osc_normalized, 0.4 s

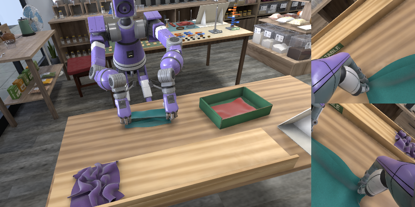R 658 -100 30, -24 0 -97, 97 0 -24, 0, tips 15 38 126, 21 51 126, 4 49 126, -13 47 122. L 693 106 31, -24 1 -97, -97 1 24, 0, tips 15 -35 125, 20 -48 125, 4 -50 127, -13 -46 122. Base. Camera 1446 -86 658, -81 14 -57, 22 97 -7

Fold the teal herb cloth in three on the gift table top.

[0.036, -0.004, -0.035, 0.005, 0.077, -0.001, 1.00, 0.000, 0.000, 0.000, 0.000, 0.000, 0.000, 0.000, 0.000, 0.000, 0.000, 0.000, 0.000, 0.028, 0.000, -0.032, -0.006, 0.067, 0.002, 1.00, 0.000, 0.000, 0.000, 0.000, 0.000, 0.000, 0.000, 0.000, 0.000, 0.000, 0.000, 0.000, 0.000, 0.000, 0.000]
